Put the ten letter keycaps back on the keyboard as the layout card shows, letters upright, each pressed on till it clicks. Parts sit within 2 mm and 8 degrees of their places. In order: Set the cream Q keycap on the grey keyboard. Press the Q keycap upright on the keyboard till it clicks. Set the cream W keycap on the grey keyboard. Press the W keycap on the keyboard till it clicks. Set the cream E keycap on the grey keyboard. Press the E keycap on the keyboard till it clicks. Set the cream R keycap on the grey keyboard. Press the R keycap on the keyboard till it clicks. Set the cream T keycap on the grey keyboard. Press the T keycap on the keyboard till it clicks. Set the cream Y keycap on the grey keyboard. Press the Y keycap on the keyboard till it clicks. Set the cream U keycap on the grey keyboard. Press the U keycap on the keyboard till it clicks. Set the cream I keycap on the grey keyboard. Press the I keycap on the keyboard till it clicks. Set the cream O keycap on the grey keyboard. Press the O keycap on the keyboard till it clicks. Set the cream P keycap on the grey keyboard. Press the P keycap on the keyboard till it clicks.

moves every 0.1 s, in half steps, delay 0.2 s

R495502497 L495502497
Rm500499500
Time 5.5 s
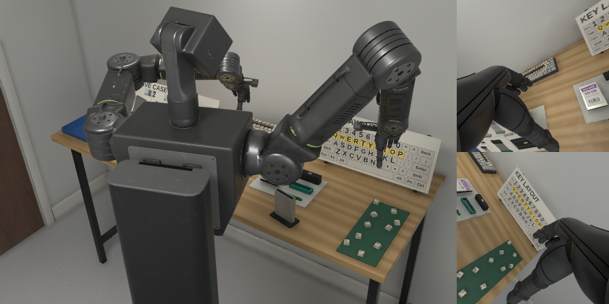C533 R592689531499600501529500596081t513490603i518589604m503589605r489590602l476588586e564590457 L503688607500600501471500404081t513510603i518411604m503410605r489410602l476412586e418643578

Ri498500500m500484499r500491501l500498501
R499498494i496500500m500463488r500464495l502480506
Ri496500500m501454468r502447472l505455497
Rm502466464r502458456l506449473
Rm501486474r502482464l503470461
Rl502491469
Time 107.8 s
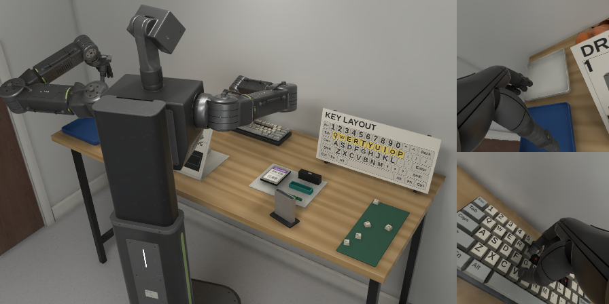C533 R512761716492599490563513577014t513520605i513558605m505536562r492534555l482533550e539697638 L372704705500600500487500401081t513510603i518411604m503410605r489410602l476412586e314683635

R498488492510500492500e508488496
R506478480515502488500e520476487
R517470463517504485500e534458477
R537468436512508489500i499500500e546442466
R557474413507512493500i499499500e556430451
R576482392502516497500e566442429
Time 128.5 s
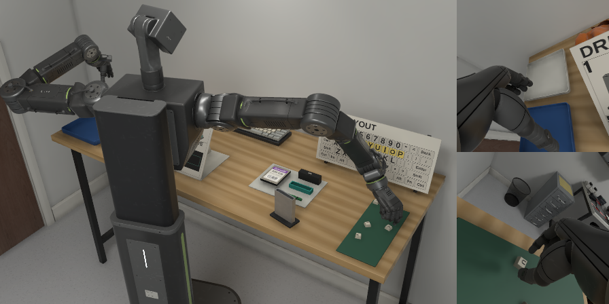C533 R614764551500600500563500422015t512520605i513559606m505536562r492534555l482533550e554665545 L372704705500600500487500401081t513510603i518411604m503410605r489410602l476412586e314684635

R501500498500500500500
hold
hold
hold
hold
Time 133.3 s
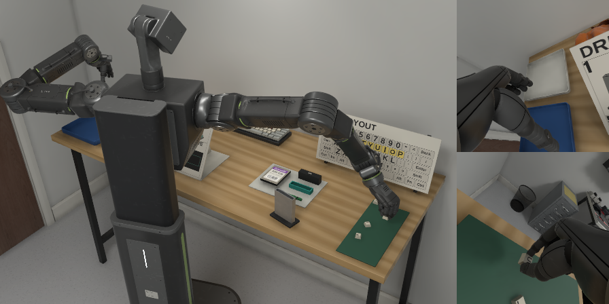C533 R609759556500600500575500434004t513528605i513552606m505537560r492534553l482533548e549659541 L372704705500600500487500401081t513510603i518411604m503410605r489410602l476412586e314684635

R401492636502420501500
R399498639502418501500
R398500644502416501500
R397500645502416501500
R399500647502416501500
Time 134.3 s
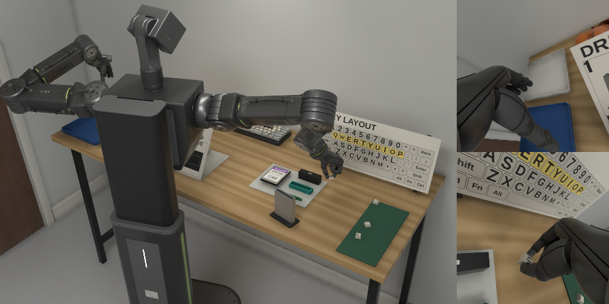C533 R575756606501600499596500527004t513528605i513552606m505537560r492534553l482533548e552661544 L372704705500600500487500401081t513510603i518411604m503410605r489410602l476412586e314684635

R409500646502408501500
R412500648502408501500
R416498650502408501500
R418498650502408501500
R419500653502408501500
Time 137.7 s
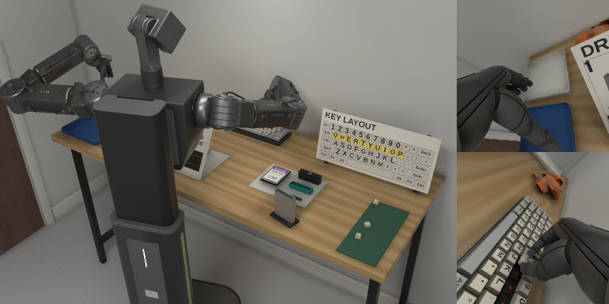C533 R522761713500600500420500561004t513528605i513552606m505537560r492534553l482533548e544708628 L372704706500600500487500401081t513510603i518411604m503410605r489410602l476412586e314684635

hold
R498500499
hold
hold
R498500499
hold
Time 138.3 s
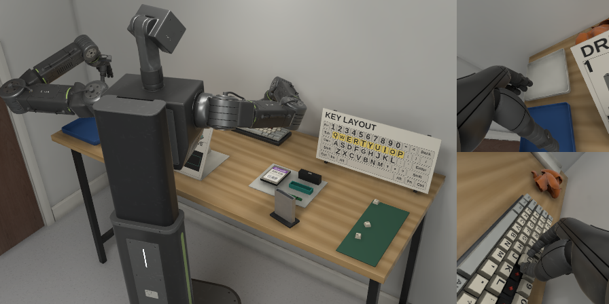C533 R522762714500600500421500561004t513528605i513551605m505537560r492534553l482533548e544708628 L372704706500600500487500401081t513510603i518411604m503410605r489410602l476412586e314684635

hold
R499500497499502502500t500502500i500499500
Rt500501500i500501500
Rt500499500
R501500498500500500500t500499500i500502500
R504492493498500496500t500498500i499503500
R509486489494500491500t500497499i499504500
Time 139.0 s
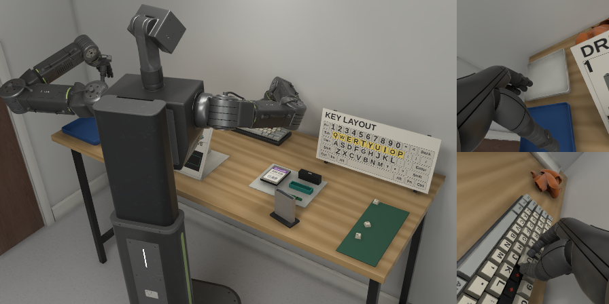C533 R522762714500600500421500562005t512526605i513551605m505537560r492534553l482533548e543708628 L372704706500600500487500401081t513510603i518411604m503410605r489410602l476412586e314684635

R517482485489500483500t500494499i499508500m500500501r500500501l500500501
R523484484484500480500i500506500m500500502
R519488486i500503500r500500502l500500502
R513492492492500490500
hold
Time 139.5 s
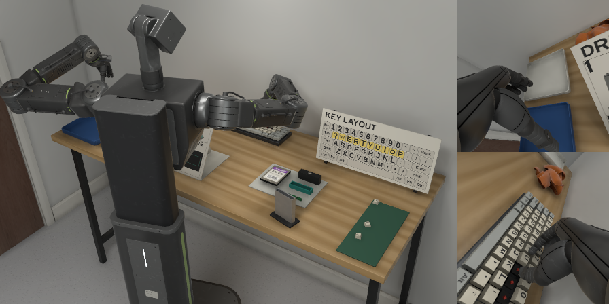C533 R524760712506600495422508562014t512521604i512558605m505537561r492534554l482533549e544706628 L372704706500600500487500401081t513510603i518411604m503410605r489410602l476412586e314684635

hold
hold
hold
R501506496
R501512496
R501520496
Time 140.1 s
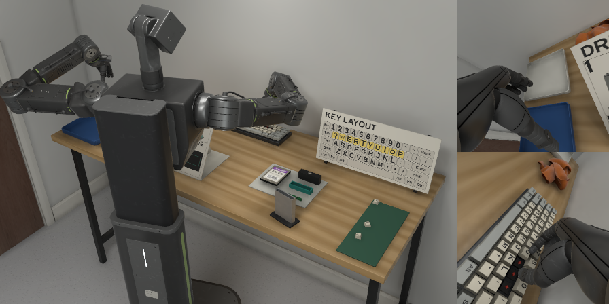C533 R525759711510599491422513561015t512520604i513559605m505537562r492534555l482533550e545704629 L372704706500600500487500401081t513510603i518411604m503410605r489410602l476412586e314684635

R499524497
R499520497
hold
R502514497498500499500
Ri500503501
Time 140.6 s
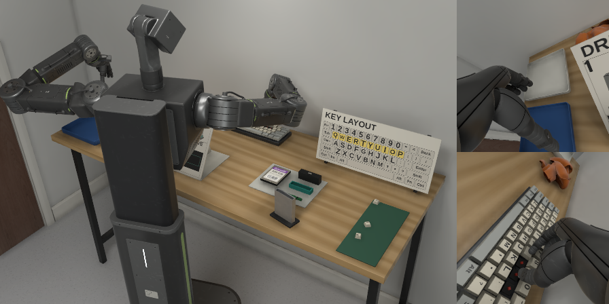C533 R525761711510599492422513561015t512520604i513557605m505537562r492534555l482533550e544706629 L372704705500600500487500401081t513510603i518411604m503410605r489410602l476412586e314684635

hold
Ri500505501
R504510493498500499500
R504500493502500504500i500506502
R507488490508500510500
R509478475512506515500i499506502
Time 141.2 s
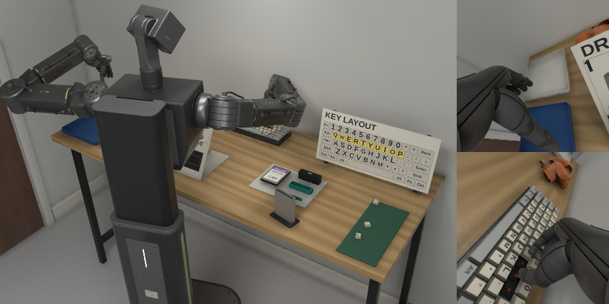C533 R525762711510599492422513561014t512520604i513556604m505537562r492534555l482533550e544706629 L372704705500600500487500401081t513510603i518411604m503410605r489410602l476412586e314684635

R513472458515514517500e549498429
R523470429513526513500i500499499
R532476404508538510500i500497499
R539482375504550505500i500497499
R544488357501558503500
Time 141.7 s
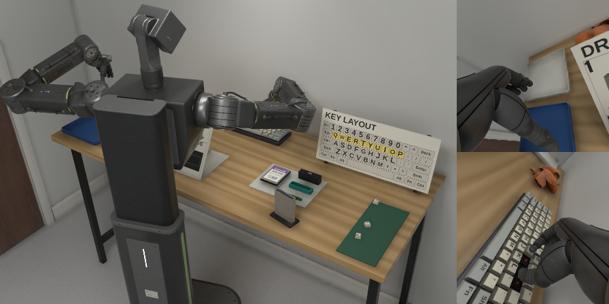C533 R527758705502600500427502568017t512520604i513561606m505537562r492534555l482533550e550706620 L372704706500600500487500401081t513510603i518411604m503410605r489410602l476412586e314684635

R546492343499562502500
R544494338499564502500
R545496336499564502500
R547496337499566502500
R551496342499566502500
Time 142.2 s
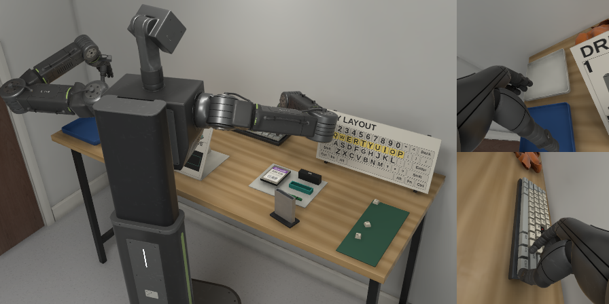C533 R536756678501600501458500591016t512519604i513559605m505537562r492534555l482533550e563699590 L372704705500600500487500401081t513510603i518411604m503410605r489410602l476412586e314684635

R553496343499566502500
R558496342499566502500
R562496340499564502500e460394383
R567498340499564502500
R569498344499566502500
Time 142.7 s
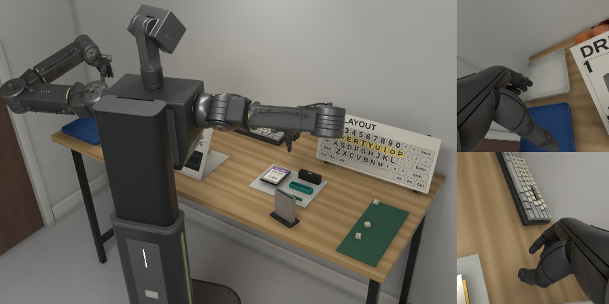C533 R547756648501600500501500600016t512519604i513559605m505537562r492534555l482533550e563680562 L372704705500600500487500401081t513510603i518411604m503410605r489410602l476412586e314684635

R572500346499566502500
R577500347499568502500
R577502350500566500500
R577504350500568500500
R578502352500566500500
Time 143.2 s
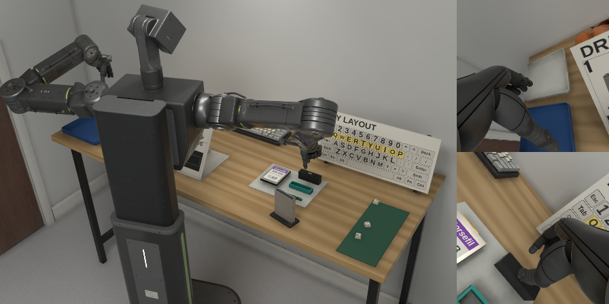C533 R560755619500600500542500591016t512519604i513559605m505537562r492534555l482533550e552665542 L372704705500600500487500401081t513510603i518411604m503410605r489410602l476412586e314684635

R582502353500566500500
R581500355500566500500
R583498356498566499500
R586500355498566499500
R587500356497566501500
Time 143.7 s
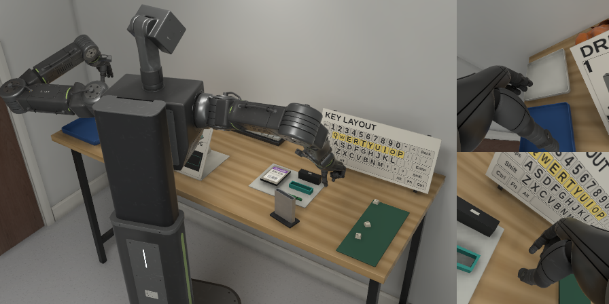C533 R577756588500600501580500561016t512519604i513559605m505537562r492534555l482533550e536660525 L372704705500600500487500401081t513510603i518411604m503410605r489410602l476412586e314684635

R584506361498564499500
R579512372498560499500
R567526391498550499500
R554538414498540499500
R538548441498528499500
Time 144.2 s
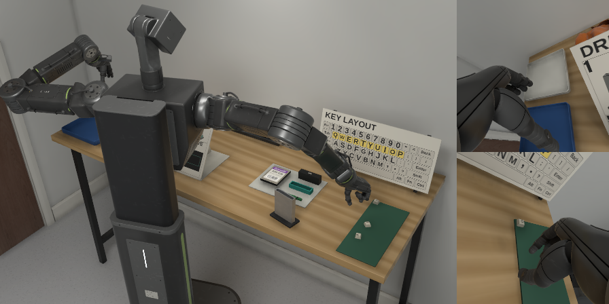C533 R592757565500600501596500527016t512519604i513559605m505537562r492534555l482533550e531660522 L372704705500600500487500401081t513510603i518411604m503410605r489410602l476412586e314684635

R524548463
R512536482
R505520492498504499500
hold
hold
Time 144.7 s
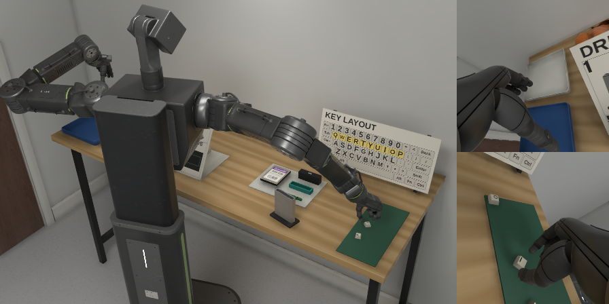C533 R598765555500600500599500512016t512519604i513559605m505537562r492534555l482533550e533667521 L372704705500600500487500401081t513510603i518411604m503410605r489410602l476412586e314684635

R499500502500500500500
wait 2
R502508501
R502518504
R503522502500498500500
R503520502
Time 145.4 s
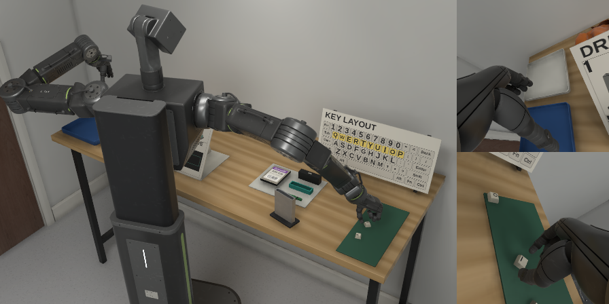C533 R598766555500600500599500511016t512519604i513559605m505537562r492534555l482533550e533668521 L372704705500600500487500401081t513510603i518411604m503410605r489410602l476412586e314684635

R503514499
hold
R500502500
hold
hold
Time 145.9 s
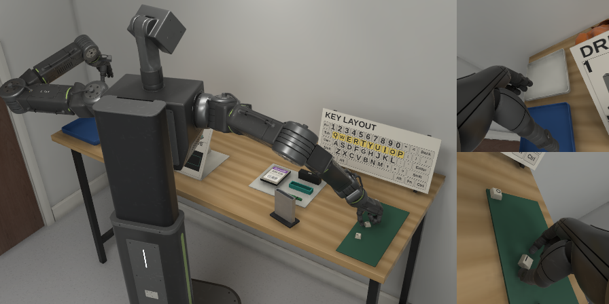C533 R599769555500600500599500512016t512519604i512559605m505537562r492534555l482533550e534671521 L372704705500600500487500401081t513510603i518411604m503410605r489410602l476412586e314684635

Rt500504500i500495500
hold
R498502499t500504500i500495500
Rt501504500i501493500
Rt500503500
Rt500503500i501491499
Rt500503500i501489499
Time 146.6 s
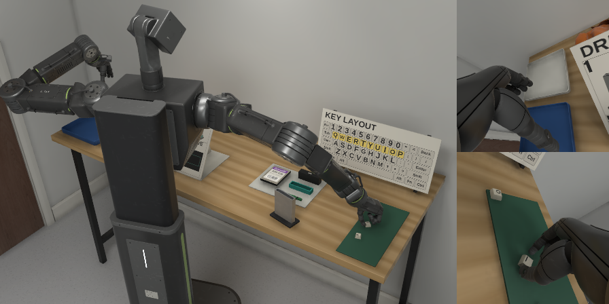C533 R599769555500600500599500512010t512524604i512558606m505537562r492534555l482533550e534671521 L372704705500600500487500401081t513510603i518411604m503410605r489410602l476412586e314684635

Rt500503500
Rt500503500i502489499
Rt500503500i502487498
Rt500501500i502489498
Ri501490497r500500499l500500499
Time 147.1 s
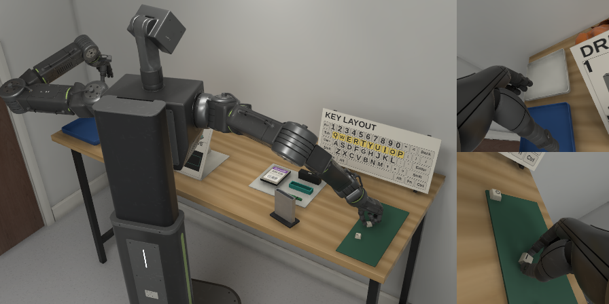C533 R599769555501600500599499512004t513528604i512554607m505537562r492534555l482533550e534671521 L372704705500600500487500401081t513510603i518411604m503410605r489410602l476412586e314684635

Rm500500499
Rt501504499i501494498m500500498r500500498
Rl500500499
hold
R498500499
R498494499
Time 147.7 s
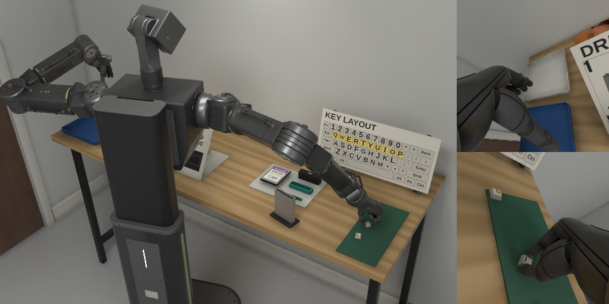C533 R599769555500600500599500512004t512525605i513548607m505537560r492534553l482533549e534671521 L372704705500600500487500401081t513510603i518411604m503410605r489410602l476412586e314684635

R498484499
R500472500
R499468502
R499476502
hold
hold
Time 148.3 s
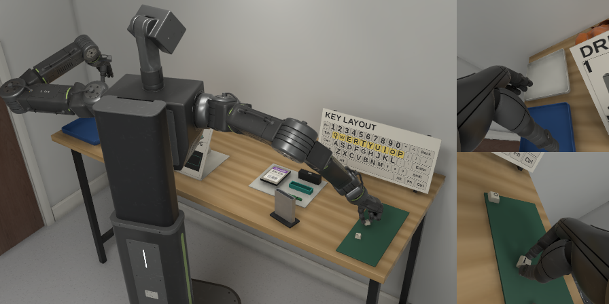C533 R599766555500600500599500512005t513524605i514546606m505537560r492534553l482533548e534668521 L372704705500600500487500401081t513510603i518411604m503410605r489410602l476412586e314684635

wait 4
R497500501
hold
hold
hold
R492480516500498500500
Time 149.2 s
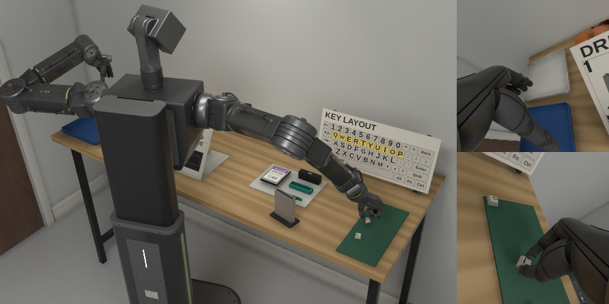C533 R599764555500600500599500512005t513524605i514546606m505537560r492534553l482533548e533667522 L372704705500600500487500401081t513510603i518411604m503410605r489410602l476412586e314684635

R482462534500496500500
R465452561500492500500i500497499
R451456585500488500500
R438468610502486501500
R428480628502482501500t501506499
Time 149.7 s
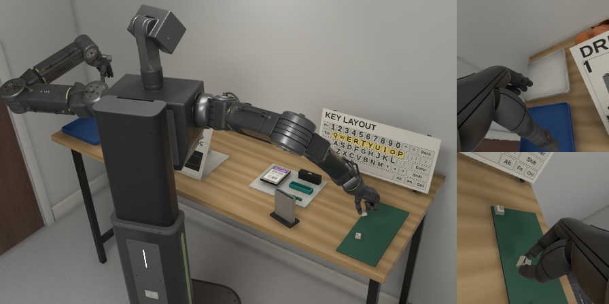C533 R596759561500600500599500514005t513524605i513546606m505537560r492534553l482533548e532664522 L372704705500600500487500401081t513510603i518411604m503410605r489410602l476412586e314684635

R423490639502480501500
R419496645500480500500
R419498648500480500500
R419498648500480500500
R422498648502478501500
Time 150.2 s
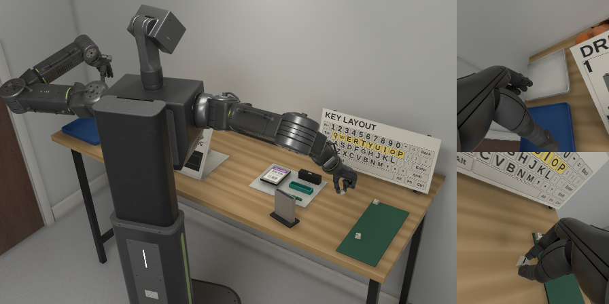C533 R582756585500600500597500526006t513523606i514546606m505537560r492534553l482533548e535665524 L372704705500600500487500401081t513510603i518411604m503410605r489410602l476412586e314684635

R425500647502478501500
R427500648502478501500
R428502649500478500500
R427500651500478500500
R427498651502478501500
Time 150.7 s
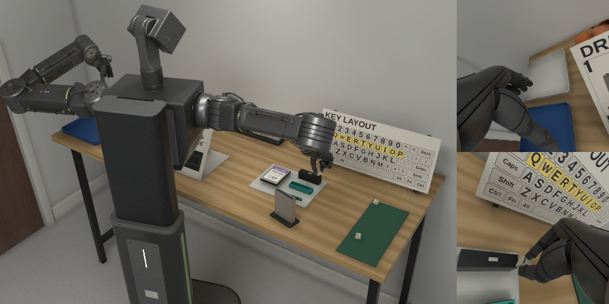C533 R568756614500600500592500539006t513523606i514546606m505537560r492534553l482533548e550674537 L372704705500600500487500401081t513510603i518411604m503410605r489410602l476412586e314684635

R429496652502478501500
R429494652502478501500
R431494653503478499500
R431494653501478498500e518532662
R433494652503476499500e504520661
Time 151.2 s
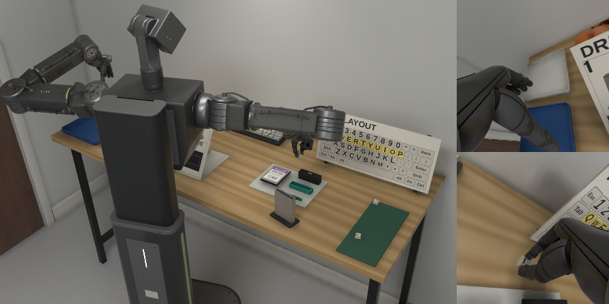C533 R554756643499600500586501552006t513523606i514546606m505537560r492534553l482533548e563683563 L372704706500600500487500401081t513510603i518411604m503410605r489410602l476412586e314684635

R434494651500476500500e492516658
R436494649502476501500
R437496647502478501500
R438498649503478499500
R440500650503478499500
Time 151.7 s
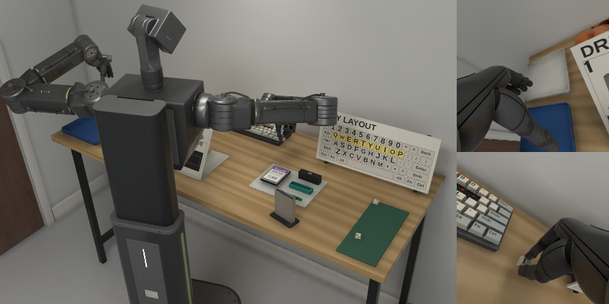C533 R541755675499600500576501565006t513523606i514546606m505537560r492534553l482533548e563688599 L372704706500600500487500401081t513510603i518411604m503410605r489410602l476412586e314684635

R444502647503478499500e445508627
R448504638503480499500
R458510616503482499500
R467516591503486499500
R477522561
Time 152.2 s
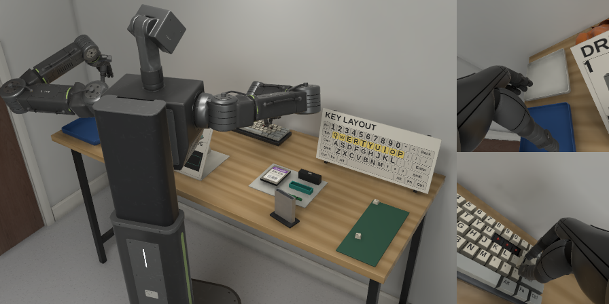C533 R531756701500600500567501574006t513523606i514546606m505537560r492534553l482533548e555690619 L372704706500600500487500401081t513510603i518411604m503410605r489410602l476412586e314684635

R488524537502494501500
R495518518
hold
hold
hold
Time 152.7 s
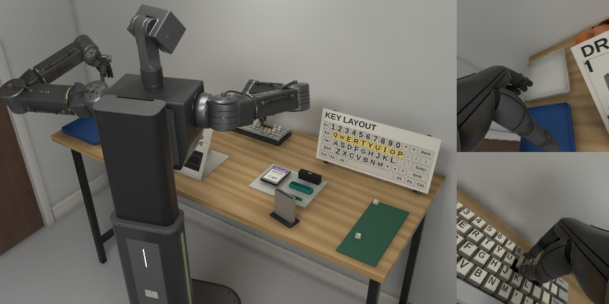C533 R527760712499600500563501578006t513523606i514546606m505537560r492534553l482533548e548693629 L372704706500600500487500401081t513510603i518411604m503410605r489410602l476412586e314684635

R501500498501500498500
hold
hold
hold
hold
hold
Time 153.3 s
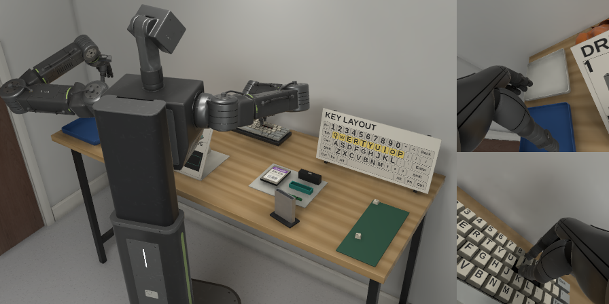C533 R527760712500600500563500578006t513523606i514546606m505537560r492534553l482533548e548693630 L372704706500600500487500401081t513510603i518411604m503410605r489410602l476412586e314684635

R502498497
hold
hold
R501498496
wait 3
R499506497
R498512499
R498512499499498502500
hold
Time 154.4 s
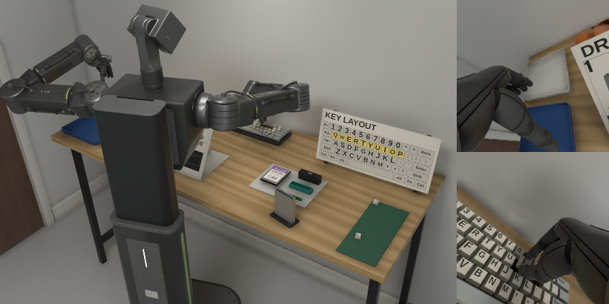C533 R527760711500600500563500578006t513523606i514546606m505537560r492534553l482533548e548693629 L372704706500600500487500401081t513510603i518411604m503410605r489410602l476412586e314684635

hold
R501500498500500500500
hold
hold
Rt500503499i500499500
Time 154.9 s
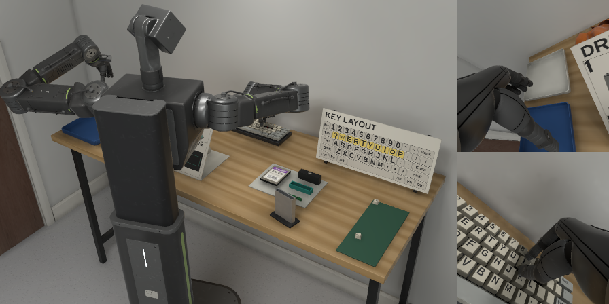C533 R527762712499600500562501578006t513523606i514546606m505537560r492534553l482533548e548694629 L372704706500600500487500401081t513510603i518411604m503410605r489410602l476412586e314684635

Rt500501500i500501500
Rt500499500
R501498496t500498500i500501500
R497492493496500502500t500497500i499503501
R493486486491500506500t500497500i499504501
R485482478485500512500t500494499i498515499m500500501r500500501l500500501
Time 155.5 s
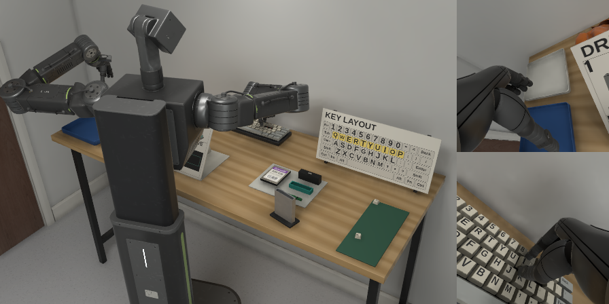C533 R527762712500600500562501578008t513521606i514546606m505537560r492534553l482533548e548694629 L372704706500600500487500401081t513510603i518411604m503410605r489410602l476412586e314684635

R481484471480500516500i499513499m500500502
R483488475484500513500t500499499r500500502
Rt500503500i500503500
Rt500504500l501500501
R498498496t500503500i500499500
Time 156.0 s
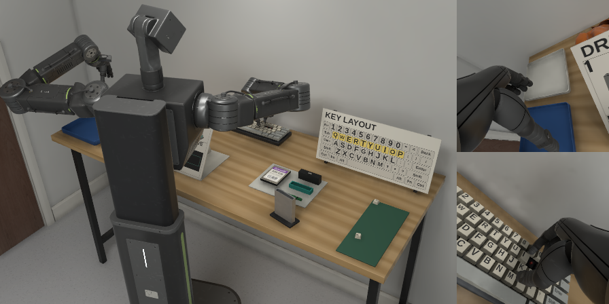C533 R524759708493599491562511578020t513515605i512559606m505537562r492534554l482533549e549693629 L372704706500600500487500401081t513510603i518411604m503410605r489410602l476412586e314684635

hold
hold
R499508497
R499514497
R499522497
R499524497
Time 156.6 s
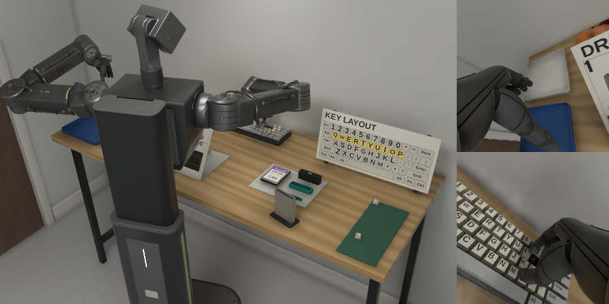C533 R523760707491599489562514577016t513519605i513559606m505537562r492534555l483533550e549692629 L372704706500600500487500401081t513510603i518411604m503410605r489410602l476412586e314684635

R501522496i500501500
hold
R501514496
Ri500502501
Ri500503501
